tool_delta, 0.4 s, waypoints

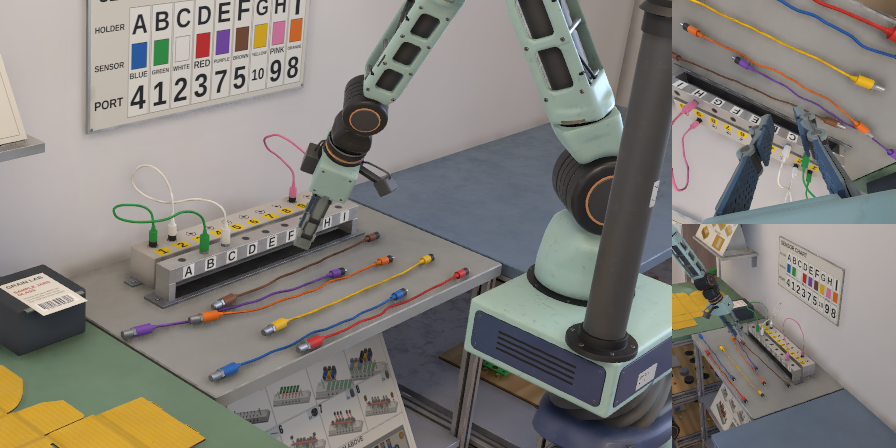R 20 719 1658, -24 89 40, -13 38 -92, 31. Base. Camera 855, 4 39 92, 100 -9 0

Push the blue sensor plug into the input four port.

R556488500497527462500 B500500500
